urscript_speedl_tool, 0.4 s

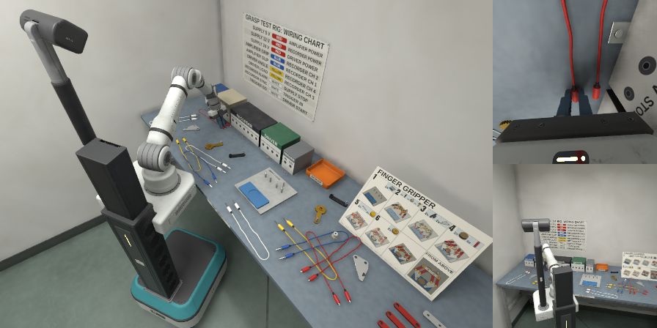R -146 1000 1432, 27 94 -20, 74 -7 67, 12. Base. Camera 1015, 0 68 73, 100 -1 0

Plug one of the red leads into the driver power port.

speedl(in_tool([-0.064, 0.000, -0.173, -0.06, 0.00, -0.16]), a=5)
rq_move(254)
set_base([0.000, 0.000, 0.000])
